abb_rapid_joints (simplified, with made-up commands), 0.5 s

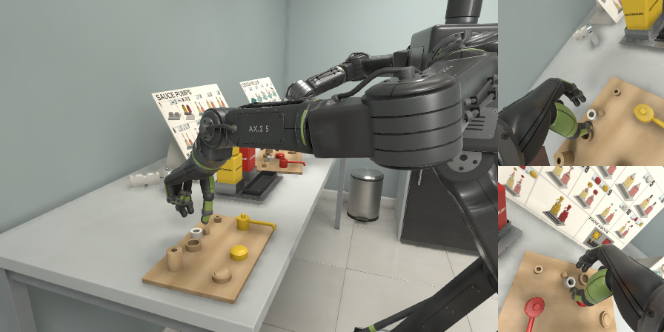R joints 85 59 -102 114 43 -65 80, 501 -261 63, 0 0 -100, 98 -18 0, 39, tips 15 20 124, 24 74 125, 6 74 125, -10 40 66, -21 39 60. L joints 69 68 -81 98 76 -44 8, 520 318 64, 0 0 -100, -91 42 0, 39, tips 15 -20 124, 24 -74 125, 6 -74 125, -10 -40 66, -22 -39 60. Torso joints 456. Base. Camera 232 896 372, 27 -91 -31, -96 -29 0
T_ROB_R: MoveAbsJ [84.8,59.0,-102.1,113.8,42.8,-65.0,79.8], v10, fine, tool0;
T_ROB_R: g_MoveTo 39.2;
T_ROB_R: Set_thumb [15.0,19.8,124.1];
T_ROB_R: Set_index [23.7,73.9,125.4];
T_ROB_R: Set_middle [6.4,74.1,125.3];
T_ROB_R: Set_ring [-9.8,40.2,66.1];
T_ROB_R: Set_little [-21.4,39.1,59.7];
T_ROB_L: MoveAbsJ [69.2,67.9,-80.7,98.4,76.3,-44.2,7.6], v10, fine, tool0;
T_ROB_L: g_MoveTo 38.8;
T_ROB_L: Set_thumb [15.2,-20.1,124.4];
T_ROB_L: Set_index [23.7,-74.1,125.2];
T_ROB_L: Set_middle [6.1,-73.8,125.0];
T_ROB_L: Set_ring [-9.8,-40.3,66.0];
T_ROB_L: Set_little [-21.5,-38.9,60.0];
Set_torso [455.5];
Set_base [0.0,0.0,0.0];

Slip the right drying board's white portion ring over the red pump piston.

T_ROB_R: MoveAbsJ [81.2,58.9,-102.9,112.5,38.9,-62.6,81.5], v60, fine, tool0;
T_ROB_R: g_MoveTo 36.5;
T_ROB_R: Set_thumb [14.9,20.8,124.1];
T_ROB_R: Set_index [23.6,72.8,125.4];
T_ROB_R: Set_middle [6.4,73.0,125.3];
T_ROB_R: Set_ring [-9.8,40.2,66.4];
T_ROB_R: Set_little [-20.9,39.1,59.7];
T_ROB_L: MoveAbsJ [66.2,66.4,-81.5,96.2,74.5,-40.7,7.6], v60, fine, tool0;
T_ROB_L: g_MoveTo 37.4;
T_ROB_L: Set_thumb [15.2,-20.7,124.3];
T_ROB_L: Set_index [23.7,-72.4,125.3];
T_ROB_L: Set_middle [6.1,-72.3,125.0];
T_ROB_L: Set_little [-21.5,-38.9,59.0];
Set_base [0.0,0.1,0.0];
